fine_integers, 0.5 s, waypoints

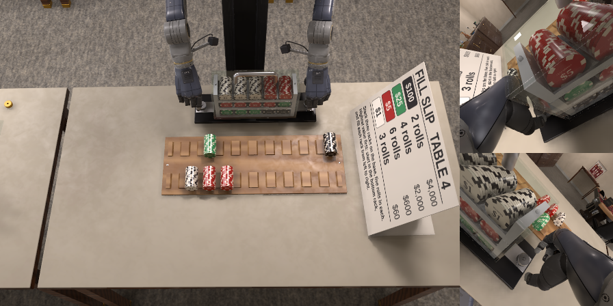R 275 -159 58, 0 0 -100, 97 24 0, 28, tips 15 17 125, 15 76 125, 6 44 75, -10 40 66, -21 39 60. L 272 207 36, 0 0 -100, -100 0 0, 14, tips 16 -27 124, 16 -67 125, 7 -44 69, -10 -42 62, -22 -40 56. Base. Camera 1061 -5 1303, -43 -3 -90, -1 100 -3
27497,-15947,5765,19420,24692,-42,2791,1513,1688,12469,1508,7606,12531,641,4353,7460,-1022,3988,6599,-2134,3937,5964,27208,20673,3611,-22214,22189,8,1374,1554,-2667,12383,1567,-6656,12528,651,-4427,6940,-1024,-4188,6218,-2159,-4027,5638,0,0,0

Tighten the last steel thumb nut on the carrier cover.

27503,-15952,5762,19420,24692,-42,2767,1508,1690,12469,1503,7620,12533,642,4357,7474,-1027,3988,6601,-2113,3947,5968,27188,20691,3687,-22318,22086,11,14,696,-4205,12214,2466,-5163,12244,647,-4431,6957,-1026,-4188,6232,-2094,-4033,5547,22,0,0
